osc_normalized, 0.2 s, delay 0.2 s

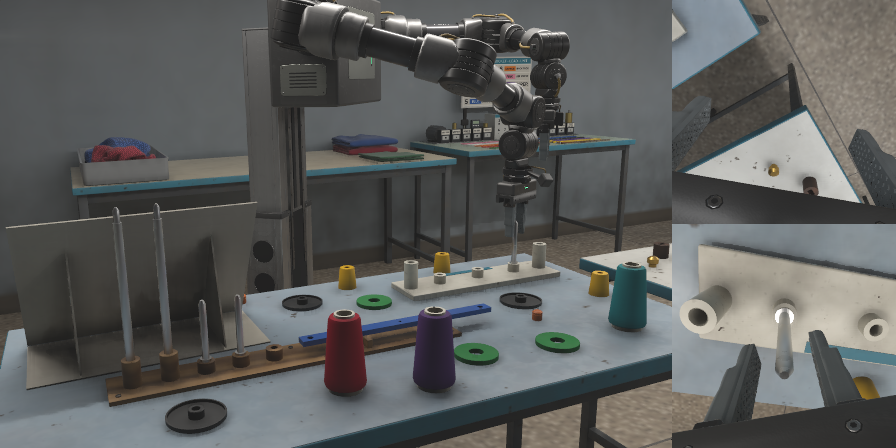R 526 -25 119, 0 -1 -100, -41 -91 1, 40. L 573 263 273, 0 0 -100, 0 100 0, 110. Camera 649 -1589 485, -34 91 -22, 94 35 -2

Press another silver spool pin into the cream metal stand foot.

[-0.046, -0.139, 0.162, 0.000, -0.004, -0.069, 0.28, 0.000, 0.000, 0.000, 0.000, 0.000, 0.000, -1.00]
